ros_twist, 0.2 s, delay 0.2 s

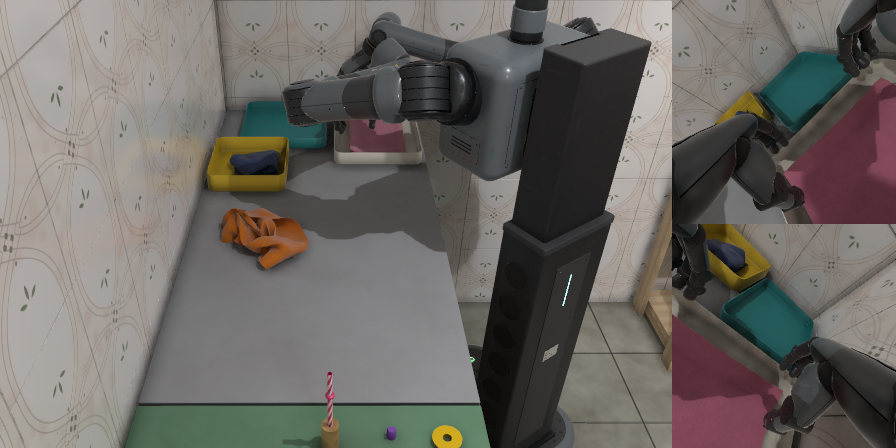R 703 -76 914, 1 -15 -99, 62 78 -11, 62, tips 17 8 124, 27 86 125, 6 86 124, -16 86 121. L 541 37 914, -7 -8 -99, -68 -72 11, 62, tips 17 -8 123, 27 -86 125, 6 -86 125, -16 -86 121. Base. Camera -772 999 1734, 67 -46 -58, -56 -83 0

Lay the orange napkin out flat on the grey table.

right_twist: {linear: {x: -0.033, y: -0.011, z: 0.086}, angular: {x: 0.10, y: -0.01, z: -0.29}}
right_gripper: {position: 0.062}
right_thumb: {thumb_x: 0.000, thumb_y: 0.000, thumb_z: 0.000}
right_index: {index_x: 0.000, index_y: 0.000, index_z: 0.000}
right_middle: {middle_x: 0.000, middle_y: 0.000, middle_z: 0.000}
right_ring: {ring_x: 0.000, ring_y: 0.000, ring_z: 0.000}
left_twist: {linear: {x: -0.038, y: 0.047, z: 0.078}, angular: {x: 0.03, y: -0.09, z: -0.67}}
left_gripper: {position: 0.062}
left_thumb: {thumb_x: 0.000, thumb_y: 0.000, thumb_z: 0.000}
left_index: {index_x: 0.000, index_y: 0.000, index_z: 0.000}
left_middle: {middle_x: 0.000, middle_y: 0.000, middle_z: 0.000}
left_ring: {ring_x: 0.000, ring_y: 0.000, ring_z: 0.000}
cmd_vel: {linear: {x: 0.000, y: 0.000}, angular: {z: 0.00}}
